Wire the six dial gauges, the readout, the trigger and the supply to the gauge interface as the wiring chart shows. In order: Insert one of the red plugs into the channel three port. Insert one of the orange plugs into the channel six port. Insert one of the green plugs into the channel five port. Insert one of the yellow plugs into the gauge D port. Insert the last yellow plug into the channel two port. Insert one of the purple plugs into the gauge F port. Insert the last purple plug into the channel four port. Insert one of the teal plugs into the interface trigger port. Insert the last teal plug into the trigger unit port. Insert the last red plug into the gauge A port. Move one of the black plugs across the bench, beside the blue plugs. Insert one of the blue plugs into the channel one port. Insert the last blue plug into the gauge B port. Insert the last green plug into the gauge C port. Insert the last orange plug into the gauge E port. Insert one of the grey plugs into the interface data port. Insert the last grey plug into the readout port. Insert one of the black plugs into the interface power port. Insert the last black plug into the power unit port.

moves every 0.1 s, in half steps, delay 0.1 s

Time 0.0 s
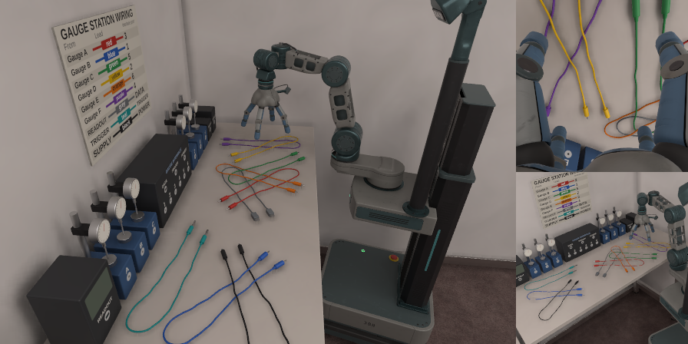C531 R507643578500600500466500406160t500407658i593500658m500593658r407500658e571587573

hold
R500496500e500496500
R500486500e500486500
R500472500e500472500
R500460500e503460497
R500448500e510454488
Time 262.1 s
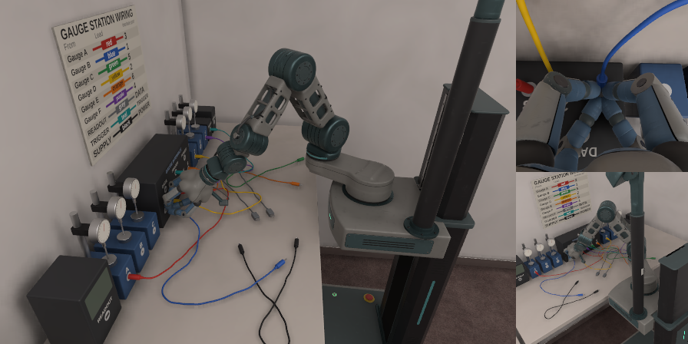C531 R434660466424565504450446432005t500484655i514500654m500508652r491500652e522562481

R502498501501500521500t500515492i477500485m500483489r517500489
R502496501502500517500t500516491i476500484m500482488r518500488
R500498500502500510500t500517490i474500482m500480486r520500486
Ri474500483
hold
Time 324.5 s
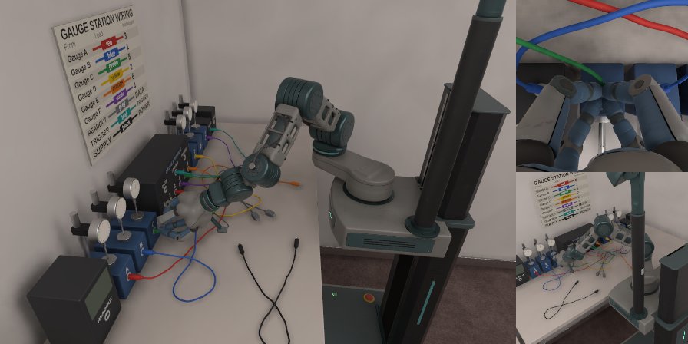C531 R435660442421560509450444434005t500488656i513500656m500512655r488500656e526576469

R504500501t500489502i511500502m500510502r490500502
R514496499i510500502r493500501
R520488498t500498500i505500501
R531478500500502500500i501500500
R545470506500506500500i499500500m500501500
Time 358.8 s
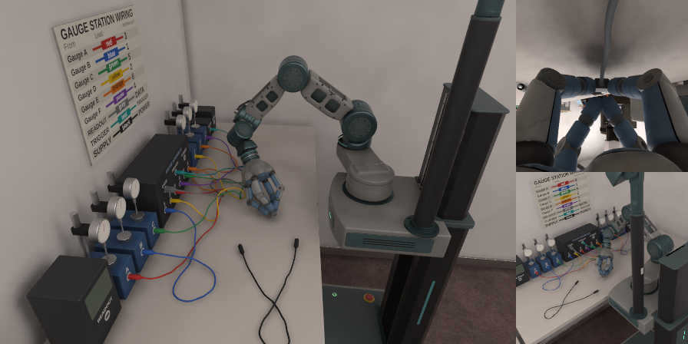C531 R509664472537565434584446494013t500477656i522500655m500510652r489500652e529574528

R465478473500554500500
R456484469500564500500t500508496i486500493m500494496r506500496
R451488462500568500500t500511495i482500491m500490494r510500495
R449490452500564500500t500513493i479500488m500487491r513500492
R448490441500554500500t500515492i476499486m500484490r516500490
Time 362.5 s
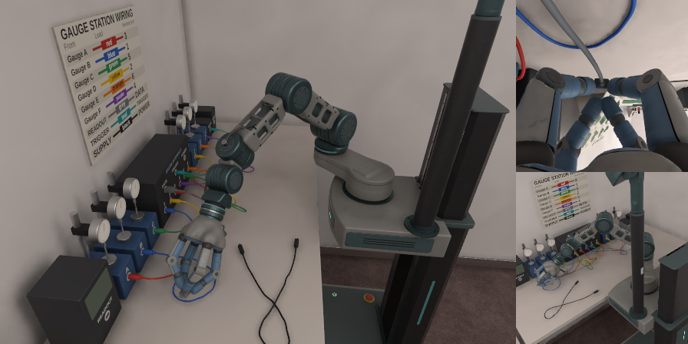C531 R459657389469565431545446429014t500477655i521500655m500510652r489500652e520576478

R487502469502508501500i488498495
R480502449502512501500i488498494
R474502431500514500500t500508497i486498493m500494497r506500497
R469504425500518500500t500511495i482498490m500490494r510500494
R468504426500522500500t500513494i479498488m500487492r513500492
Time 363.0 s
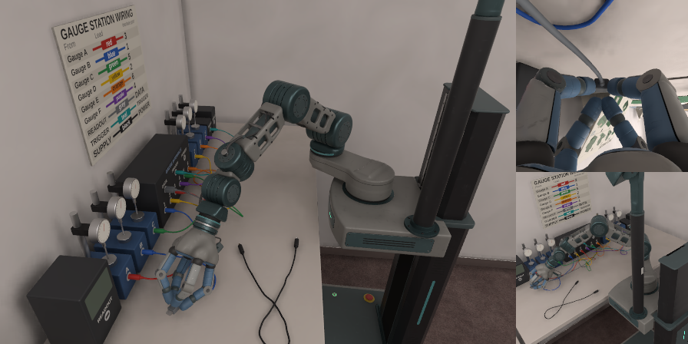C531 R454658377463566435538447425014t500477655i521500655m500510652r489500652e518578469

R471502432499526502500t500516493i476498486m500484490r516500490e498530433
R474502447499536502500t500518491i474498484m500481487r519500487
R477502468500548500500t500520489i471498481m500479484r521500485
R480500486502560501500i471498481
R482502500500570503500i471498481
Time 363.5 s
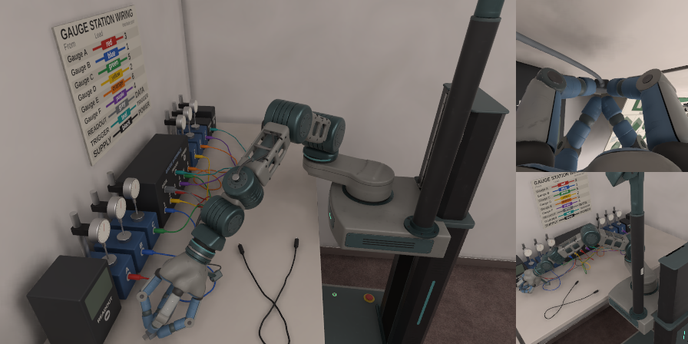C531 R446659364445567450512447416011t500478655i520500655m500508651r491500651e518584452

R478500508500574503500i471498481m500480485
R469500516502574504500i471497481
R458498522503568505500i471497481
R450498526503560505500i471497481
R448498525503544505500i471497481
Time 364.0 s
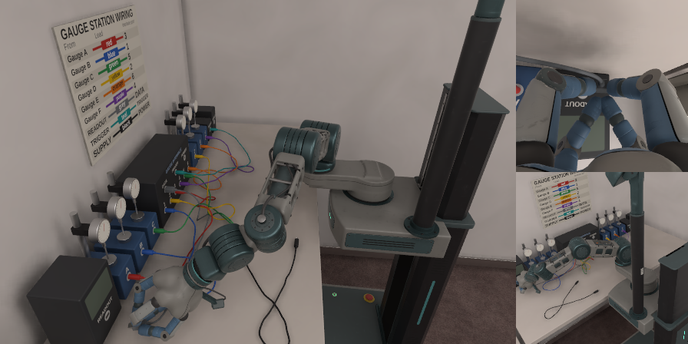C531 R436659369424565496459447426011t500478655i520500655m500508651r491500651e521594424

R456502518502526504500i471497481
R466504513500512503500i471497481
R478502508t499516492i474497485m500483488r517500488
R487502503t499511495i482497490m500490494r510500494
Rt499506498i490496495m500497498r503500498
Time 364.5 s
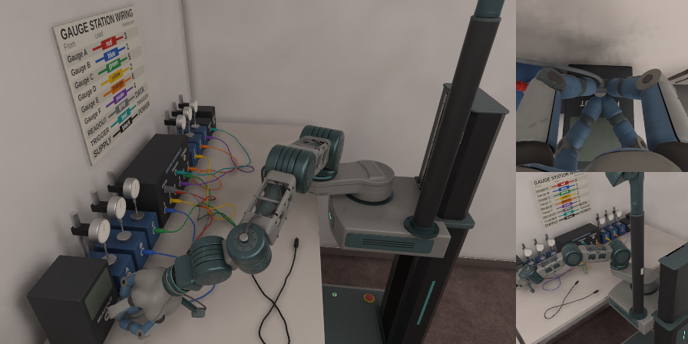C531 R428660372423564506451447431011t500478655i520500655m500508651r491500651e518598418

Ri490496495
Ri489496495
Ri489496495
Rt499508497i489496495
Rt499508497i489496495
Ri489496495
R500498500500502500500i489496495
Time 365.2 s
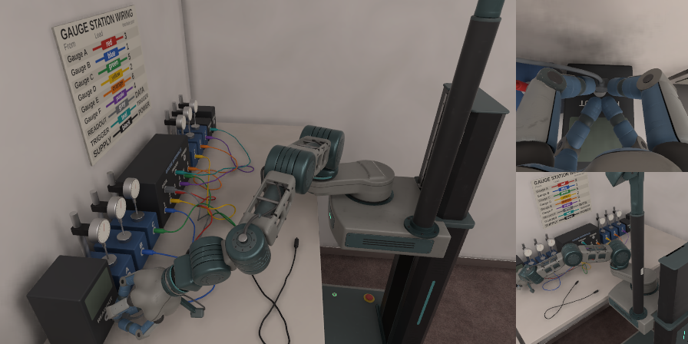C531 R428660372423564506451447431014t500477656i521500655m500510652r489500652e517598418

R494498501501506498500t499508496i489496495
R492498501501510498500t499508496i489496495
R490500500501510498500t499508496i489496495
R492500501501508498500t499508497i489496495
R490498502t499508497i489496495
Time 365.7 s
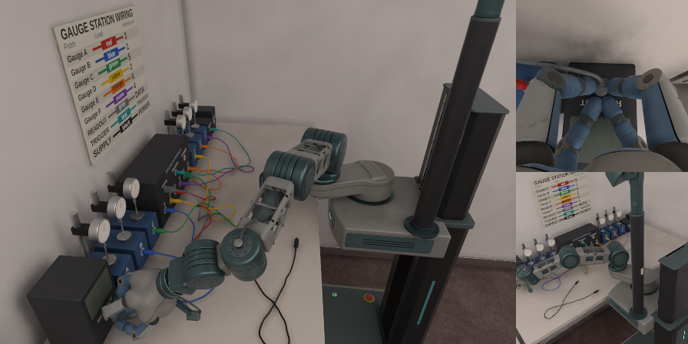C531 R426659372425565511446448433014t500477655i521500655m500510652r489500652e517600414

R490500502500502500500t499508497i489496495
R490500502t499508496i489496495
R492500501t499508496i489496495
Rt499510495i486495493m500493496r508500496
Rt499513494i482495490m500489493r511500493
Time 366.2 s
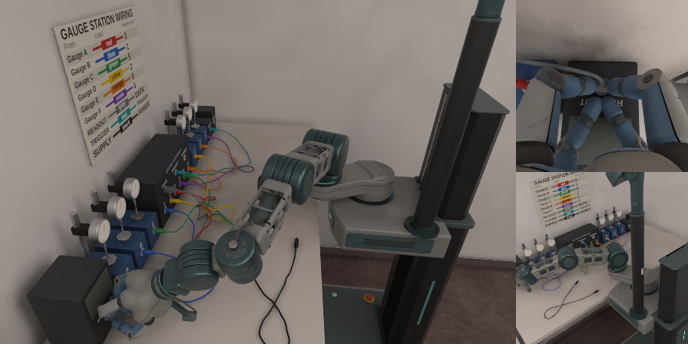C531 R424659373425565512445449434014t500477655i521500655m500510652r489500652e516601412

Rt499515493i478495488m500486491r515500491
Rt499517491i475496485m500483488r517500488
Rt499519490i472496483m500480486r520500486
Rt499520489i471496482m500479485r521500485
Rt499520489i471496482
Rt499520489i472496482
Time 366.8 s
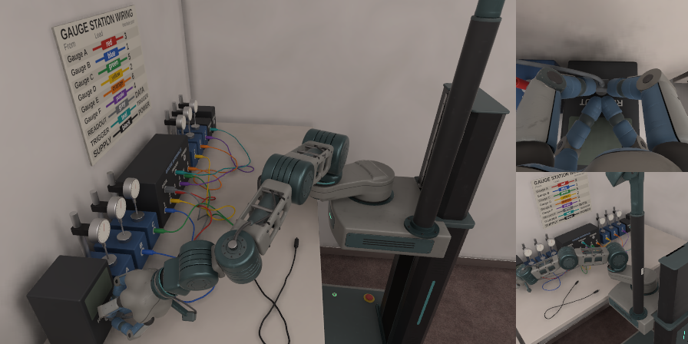C531 R424659373425565512445449434011t500478655i520500654m500508651r491500651e516601412

R495500503501500506500t499519489i472496482
R495500503501500511500t499519489i472496482
R493502505501500511500i472495482
R491502505501500508500t499519490i472495483e500514503
R488500505t499519490i472495483e496514499
R485500508t499519490i472495483
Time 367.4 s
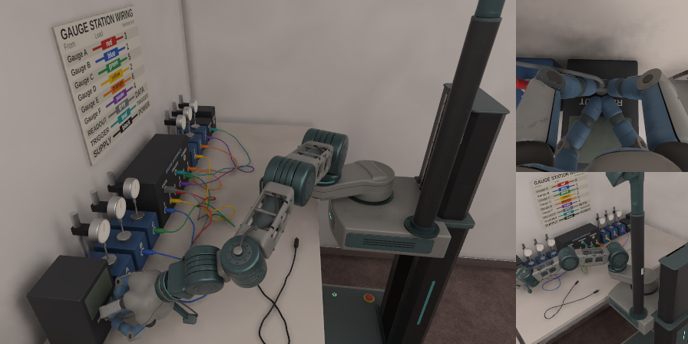C531 R424659373421560512449446433011t500478654i520500654m500508651r491500651e517603412

R484502507t499519490i472495483
R480500509t499519490i472495483
R477502509t499519490i472495483
R474502510t499519490i472495483
R477502509t499519490i472495483
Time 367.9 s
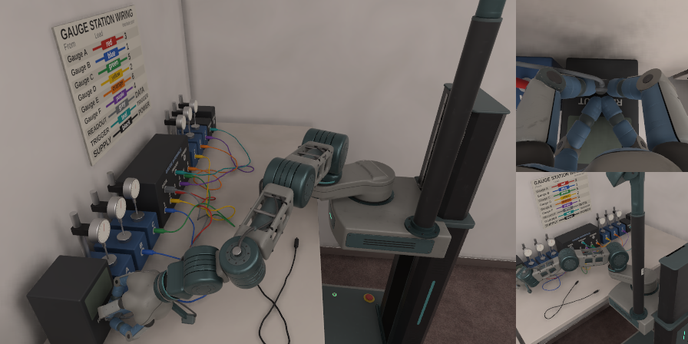C531 R423659373421560512449446433011t500478654i520500654m500508651r491500651e516603412

Ri471500481
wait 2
R485500506t500511495i483500491m500488492r512500492
R489500504t500501499i498500499m500499499r501500499
R495500503t500498500i502500500m500502500r498500500
R502500501t500497500i504500500m500504500r496500500
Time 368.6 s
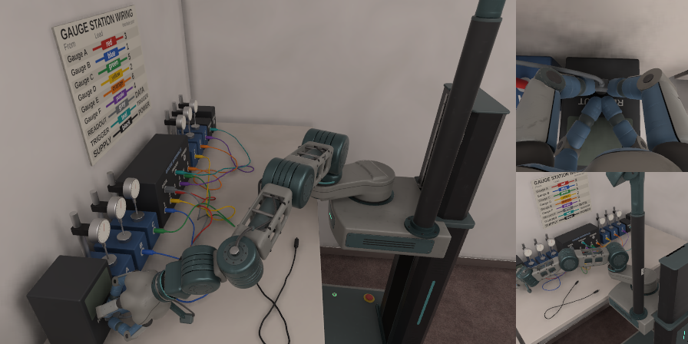C531 R422659373421560512449446433014t500476655i522500654m500510651r489500652e516603412

R507496501t500498500r497500500
R514490499
R528480497t500499500
R541472503500502500500t500501500
R557474522498508499500t500500501i501500501m500509503r491500503
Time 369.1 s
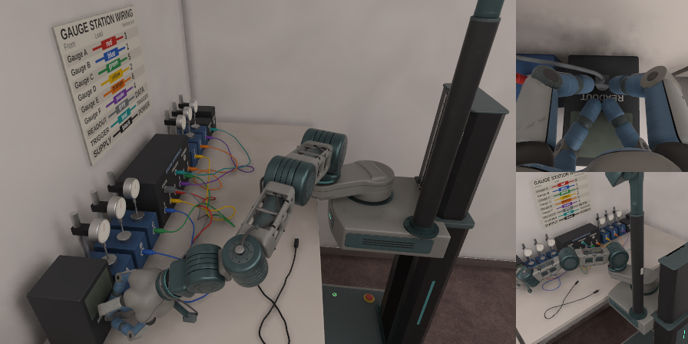C531 R425657373421560512449445434020t500473655i525500654m500513651r486500651e518601413

R568480543500514497500t500498501i503500502m500513504r488500504
R577490567500524497500t500497502i504500503m500514505r487500505e535474529
R584500583498534496500t500497502i504500502m500510504r491500504
R587504593498548496500m500506502r494500502e530470504
R587502593498558496500m500504501e522458479
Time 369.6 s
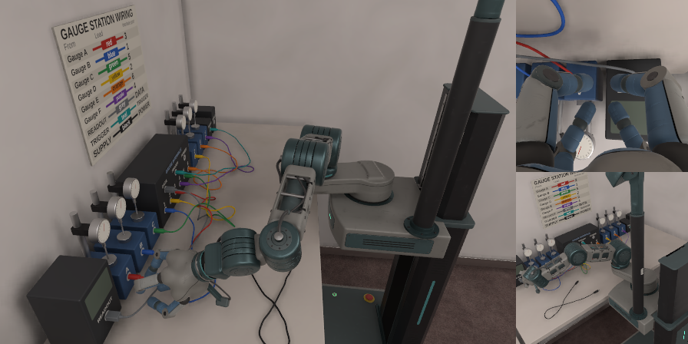C531 R447653388426562526436445446037t500471657i529500657m500527657r473500657e528591420

R587502590498562496500t500499500i501500500e516456472
R587502593498564496500r499500500e510458475
R588502594497566497500i501500500e509458486
R587506593497564497500e504454495
R585514591497560497500e501454506
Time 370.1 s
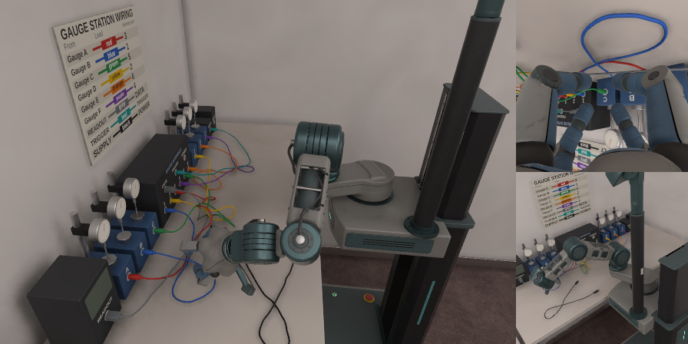C531 R470654414451564559417446490041t500469657i530500657m500530657r470500657e531579417

R581522588497554497500r499500500e497462519
R566530570497544497500e494478523
R548532552497532497500
R527526530500518497500
R513518513500508497500
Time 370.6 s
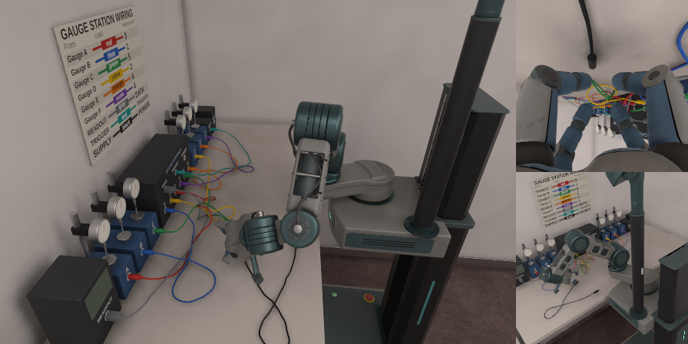C531 R487661432477566571419446523042t500469657i531500657m500530657r469500657e531574422

hold
hold
hold
R500512500t500505500i496500500m500496500r504500500
R500524503497500500500
